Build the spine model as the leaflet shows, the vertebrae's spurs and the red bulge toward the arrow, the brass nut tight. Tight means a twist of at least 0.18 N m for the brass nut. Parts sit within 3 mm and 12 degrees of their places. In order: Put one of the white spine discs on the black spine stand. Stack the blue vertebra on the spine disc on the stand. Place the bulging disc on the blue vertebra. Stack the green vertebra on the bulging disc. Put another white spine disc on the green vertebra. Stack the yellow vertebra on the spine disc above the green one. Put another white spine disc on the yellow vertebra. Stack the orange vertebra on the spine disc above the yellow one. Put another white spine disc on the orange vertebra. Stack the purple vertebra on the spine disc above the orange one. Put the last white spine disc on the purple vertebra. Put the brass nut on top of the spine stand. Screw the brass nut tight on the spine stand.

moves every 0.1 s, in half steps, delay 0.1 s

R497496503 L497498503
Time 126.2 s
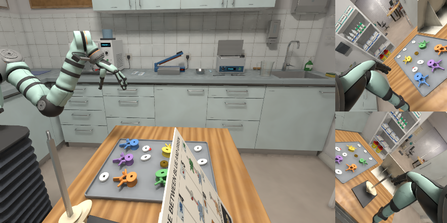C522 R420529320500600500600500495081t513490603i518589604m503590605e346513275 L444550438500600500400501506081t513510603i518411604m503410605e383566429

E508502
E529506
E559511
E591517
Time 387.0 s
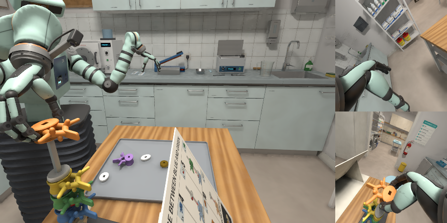C522 R450538320539591488469500405039t513513604i517564605m503564605e369519339 L476550538500600500402500482081t513510603i518411604m503410605e418567515

R497502502
R497502502
R497500502
R497500502
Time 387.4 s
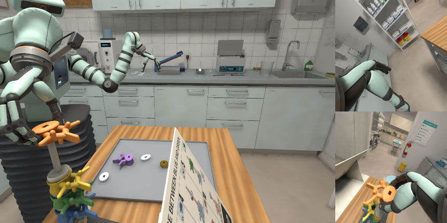C522 R450539319539591488469500405039t513513604i517564605m503564605e369519339 L476550538500600500402500482081t513510603i518411604m503410605e418567515

R497500502
R497500502
R497500502
R497502500e504512499
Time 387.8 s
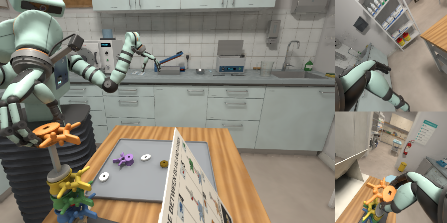C522 R450540320539591488469500405039t513513604i517564605m503564605e368520339 L476550538500600500402500482081t513510603i518411604m503410605e418567515

R497502500e506518498
R497502502e504510499
R497502502e500502500
R497502500e500504500
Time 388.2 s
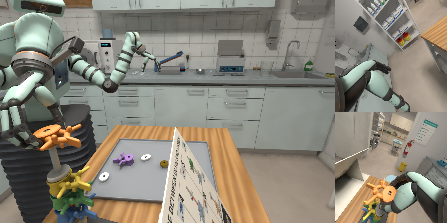C522 R450542320539591488469500405039t513513604i517563605m503564605e369522338 L476551538500600500402500482081t513510603i518411604m503410605e418567515

R498504501e502508499
R497508502i500492499e502508499
R497508502e500500500
R497508502
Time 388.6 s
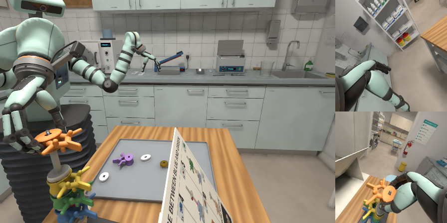C522 R450544320539591488469500405039t513513604i518563605m503564605e369523338 L476550538500600500402500482081t513510603i518411604m503410605e418567515

R497506502
R497506502
R497508502
R497508502
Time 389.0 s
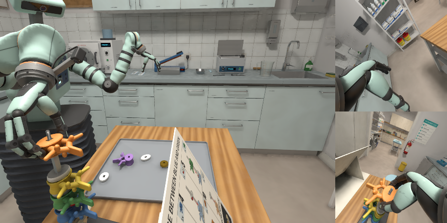C522 R450546320539591488469500405039t513513604i518564605m503564605e368524338 L476550538500600500402500482081t513510603i518411604m503410605e418567515

R497506502
R497506502
R498508501
R498508501
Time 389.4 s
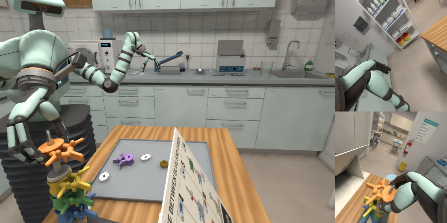C522 R450549320539591488469500405039t513513604i518564605m503564605e368525338 L476550538500600500402500482081t513510603i518411604m503410605e418567515

R497506502
R497506502
R497508502
R497508502
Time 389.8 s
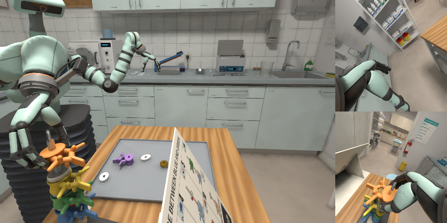C522 R450551320539591488469500405039t513513604i518564605m503564605e367525338 L476550538500600500402500482081t513510603i518411604m503410605e418567515

R497506502
R497506502
R497508502
R498506501
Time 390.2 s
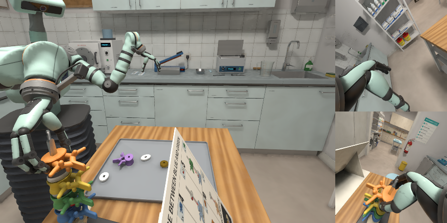C522 R450554320539591488469500405039t513513604i518564605m503564605e367526338 L476550538500600500402500482081t513510603i518411604m503410605e418567515

R498504501
R497502502
R497502502
hold
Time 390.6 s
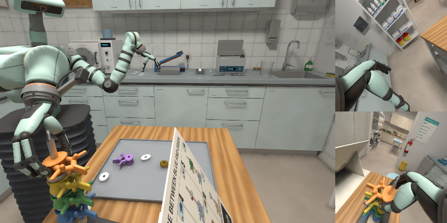C522 R450555320539591488469500405039t513513604i518564605m503564605e367527338 L476550538500600500402500482081t513510603i518411604m503410605e418567515

R497500502
R497500502
R497500500
R497500500
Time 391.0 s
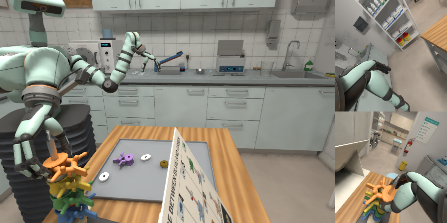C522 R450556320539591488469500405039t513513605i518564605m503564605e367527338 L476550538500600500402500482081t513510603i518411604m503410605e418567515

R497502502
hold
R497496500
Rt499515497
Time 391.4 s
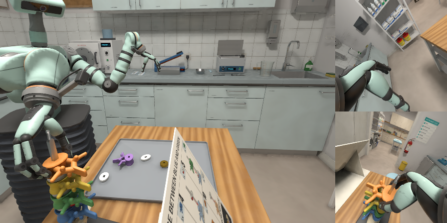C522 R450556320539591488469500405039t513513605i518564605m503564605e367527338 L476550538500600500402500482081t513510603i518411604m503410605e418567515

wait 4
Rt500511498i500494499m500496499
R497498502t500504500i500498500m500499500
Rt500499500i500501500m500501500
Rt500499500i500501500m500501500
